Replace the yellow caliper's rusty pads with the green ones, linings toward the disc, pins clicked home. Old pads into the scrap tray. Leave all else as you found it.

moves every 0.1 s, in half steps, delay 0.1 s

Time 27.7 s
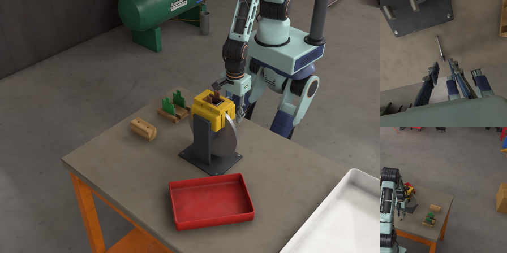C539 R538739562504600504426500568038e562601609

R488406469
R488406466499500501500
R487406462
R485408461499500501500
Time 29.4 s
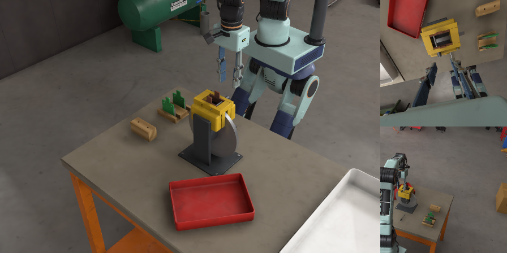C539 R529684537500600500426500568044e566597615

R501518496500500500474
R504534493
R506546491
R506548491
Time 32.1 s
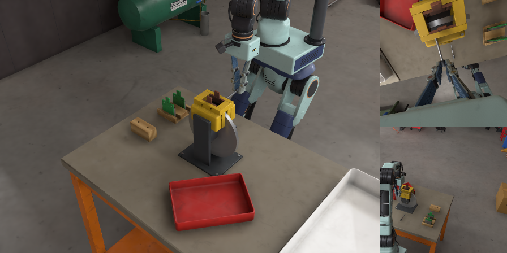C539 R540696545500600499427500568013e570594619

R545516546
R540532542
R526560522504500499500
R510588504504500496500
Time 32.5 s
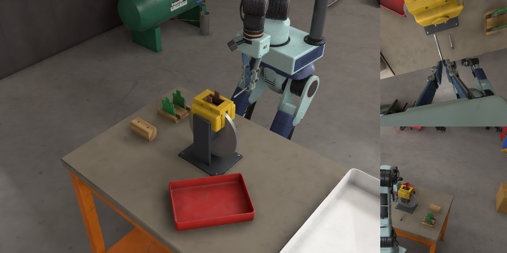C539 R549704554500600500426500568013e574591626

R504604496504500496500
R504604496503500497500
R504602493501500499500
R504602493501500499500
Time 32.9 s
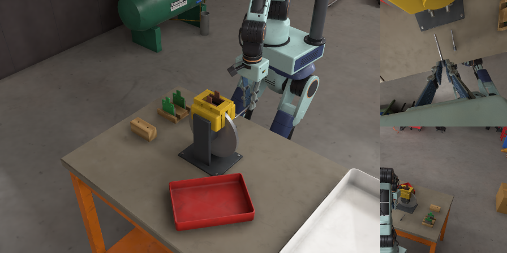C539 R550727553503600504426499568013e569598612

R503592494
R501576499499500499500
R500566500
R500556500
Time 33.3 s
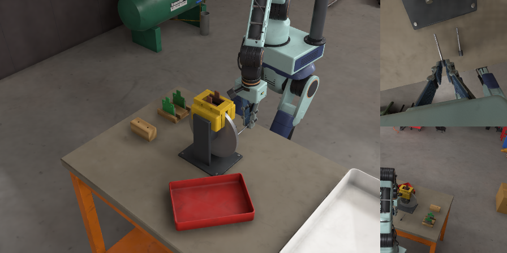C539 R550743552504600505426500568013e565605603

R500540500500500500500
R500526500
R500516500
R500512500
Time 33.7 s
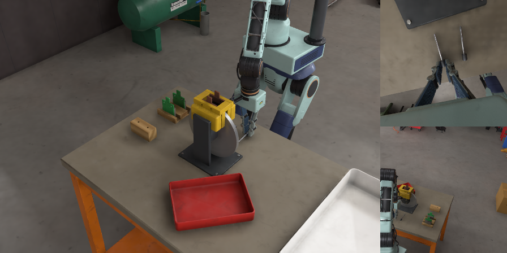C539 R550752552504600505426500568013e563610597

hold
hold
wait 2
R500500500500500500514
R500500500500500500507
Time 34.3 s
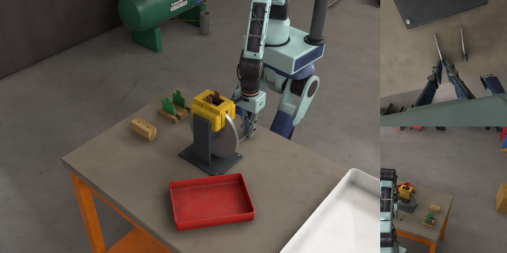C539 R550752552504600504426500568012e563610596

hold
hold
hold
hold
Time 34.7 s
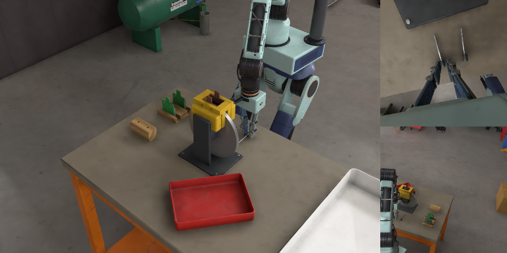C539 R550752552504600504426500568020e563610596

hold
hold
hold
hold
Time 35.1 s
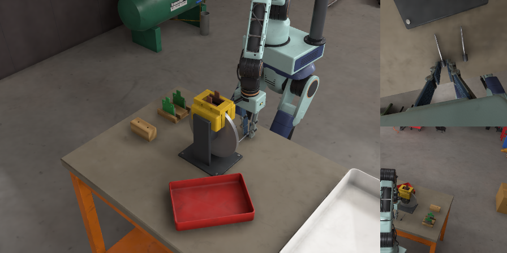C539 R550752552504600504426500568020e563610596

R500478500
R500454500500500500520
R496428499500492500500
R493410496500482500500
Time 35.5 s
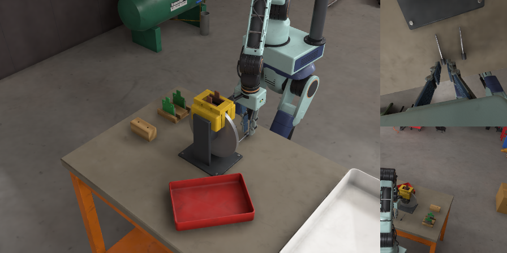C539 R550747552504600504426500568021e564607599

R489410492500474500500
R489416489499466499500
R486420486499462499500
R484422488500462500500
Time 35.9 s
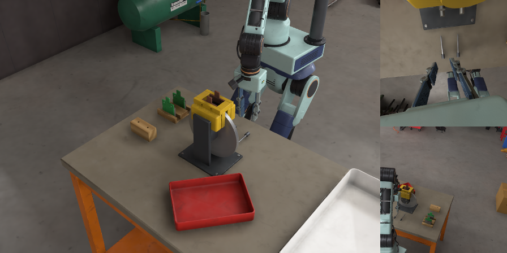C539 R548728551503600503415501552040e566599610

R486422489500462500500
R486424489499462499500
R484424488499462499500
R484424488500462500500
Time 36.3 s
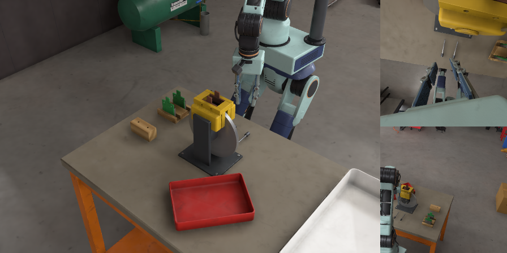C539 R544708548502600503402502522040e567595619

R483426486500462500500
R481430485499462499500
R480436483499464499500
R477440481499464499500
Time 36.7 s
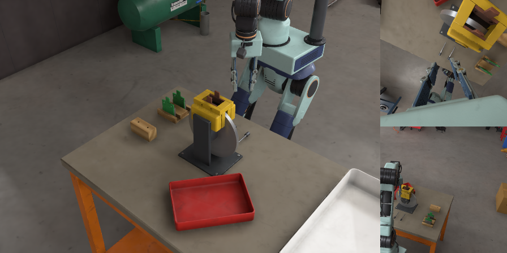C539 R541694545502600503400502496040e567594621

R474446478499462501500
R469454475499462501500
R459470468500464500500
R449488461499464499500
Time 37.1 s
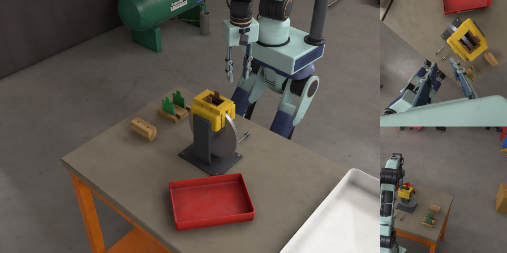C539 R536682541501600502405501468040e564595620

R443502456497462500500
R438506454499462501500
R438506454499464501500e465542450
R443504456499468501500
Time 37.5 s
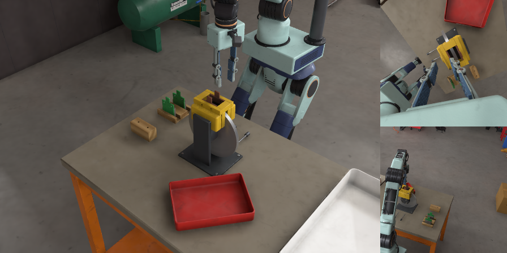C539 R521680530501600501420502440040e554605608

R456502465499474501500
R471502478499482501500
R486500489
hold
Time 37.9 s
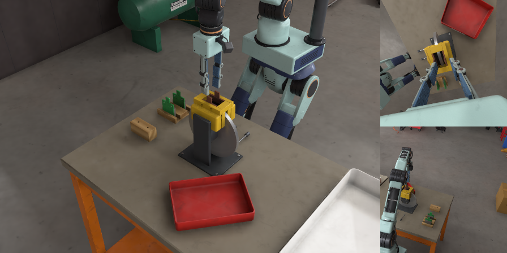C539 R513681524501600501432501427040e550611603

hold
hold
hold
hold
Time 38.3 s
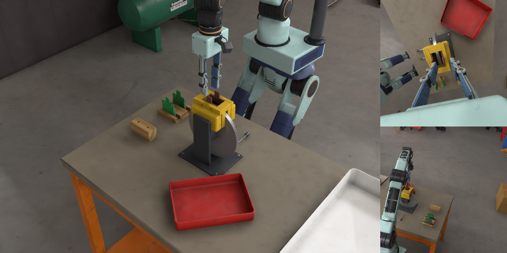C539 R513681523500600501432500427040e549611603

hold
R500514500500500500480
R500528500
R500536500
R501538501
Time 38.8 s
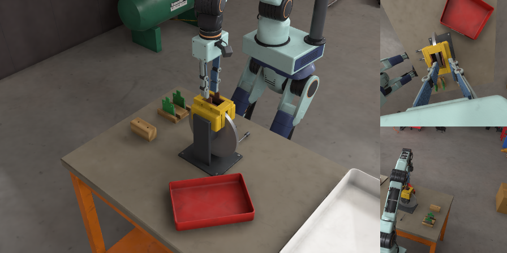C539 R513685523500600501432500427026e549611603

R500532500497500500500
R500522500
R500514500
R500510500
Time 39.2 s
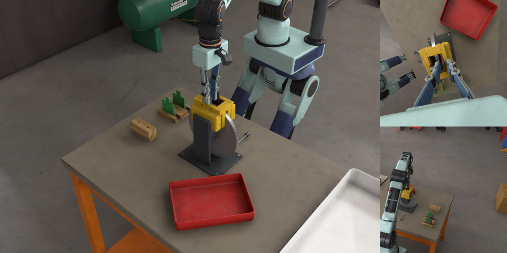C539 R513691523500600500432500427020e549611603

R500508500
hold
hold
R500500500500500500480
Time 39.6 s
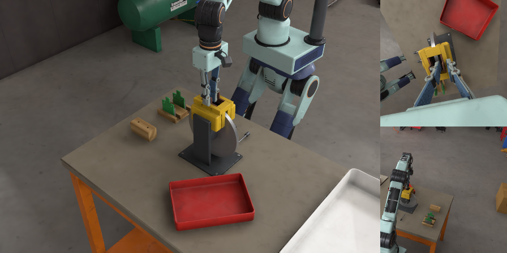C539 R513692523500600500432500427020e549611603

hold
hold
hold
hold
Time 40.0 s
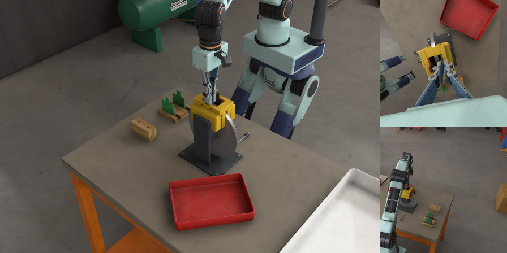C539 R513692523500600500432500427005e549611603

hold
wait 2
R500480500
R500456500
R500434500
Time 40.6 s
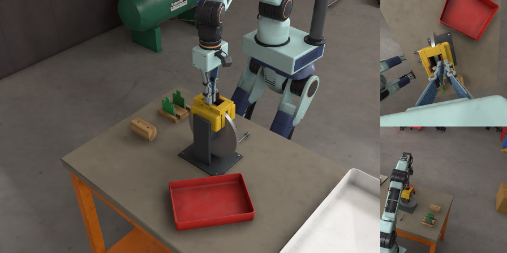C539 R513690523500600500432500427004e549611603

R500420500
R500416497
R500422489500500503500
R497450458495506514500
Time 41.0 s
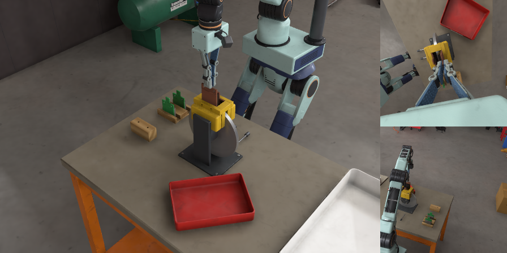C539 R513672523500600500432500427004e550611602

R493480427489510523500
R493510412486512528500
R492532411484512531500
R492548417482512530500
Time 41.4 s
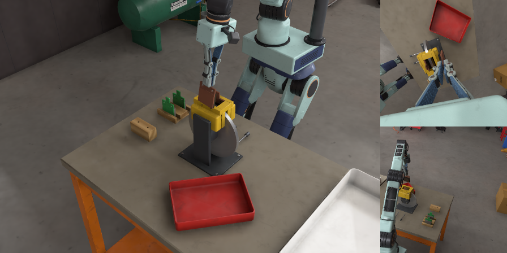C539 R511670508482598493428482433004e555617593

R493560421481512529500
R493570427479512530500
R495576431479512530500
R495580436478512529500
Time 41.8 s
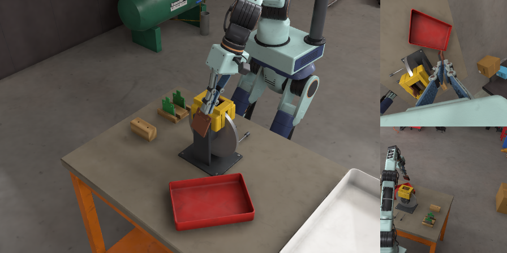C539 R510684490460590482429457444004e563621586

R493582441478510529500
R495584445479510527500
R496584443479510527500
R495588445478510529500
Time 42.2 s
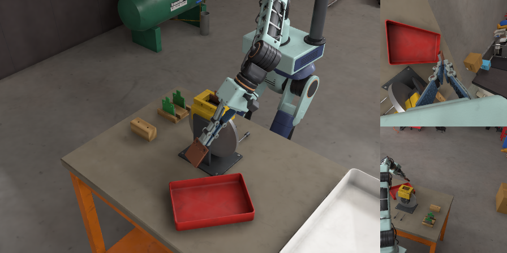C539 R509700479442578474435438457004e570627580

R495588451478508529500
R495582456478506526500
R495570462481506523500
R497552472486504517500
